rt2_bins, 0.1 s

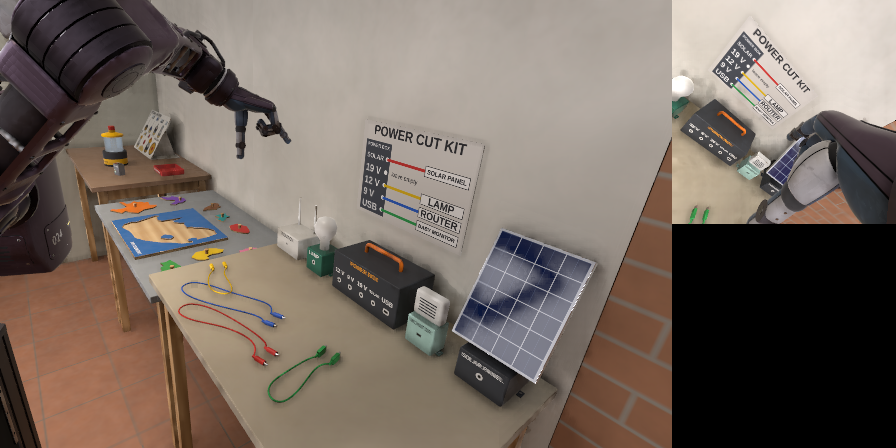R 476 -4 494, 26 -3 -97, 93 26 24, 61, tips 13 -11 103, 13 89 104, 5 37 62, -9 34 56, -18 33 50. Base. Camera 361 -736 639, 32 87 -37, 94 -32 8

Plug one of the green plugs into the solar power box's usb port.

0 140 136 130 118 110 146 63 128 128 128 128 128 128 128 128 128 128 128 128 128 128 128 128 128 128
